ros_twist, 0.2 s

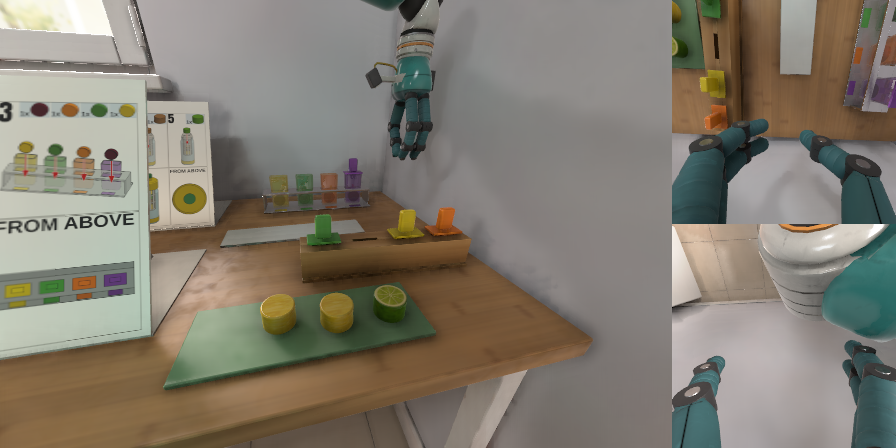R 132 -310 431, 20 -9 -97, 44 90 1, 126, tips 0 -75 146, 12 74 147, -12 74 147. L 546 353 170, -2 -1 -100, 46 89 -2, 33, tips 0 26 146, 12 -25 146, -12 -24 146. Base. Head 52 24. Camera 157 73 216, 57 72 -41, 78 -62 0

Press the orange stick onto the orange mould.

right_twist: {linear: {x: 0.000, y: 0.000, z: 0.000}, angular: {x: 0.00, y: 0.00, z: 0.00}}
right_gripper: {position: 0.126}
right_thumb: {thumb_x: 0.000, thumb_y: 0.000, thumb_z: 0.000}
right_index: {index_x: 0.000, index_y: 0.000, index_z: 0.000}
right_middle: {middle_x: 0.000, middle_y: 0.000, middle_z: 0.000}
left_twist: {linear: {x: -0.088, y: -0.239, z: -0.064}, angular: {x: 0.03, y: -0.06, z: -0.03}}
left_gripper: {position: 0.033}
left_thumb: {thumb_x: 0.000, thumb_y: 0.000, thumb_z: 0.000}
left_index: {index_x: 0.000, index_y: 0.000, index_z: 0.000}
left_middle: {middle_x: 0.000, middle_y: 0.000, middle_z: 0.000}
cmd_vel: {linear: {x: 0.000, y: 0.000}, angular: {z: 0.00}}
head: {pan: 0.00, tilt: 0.00}
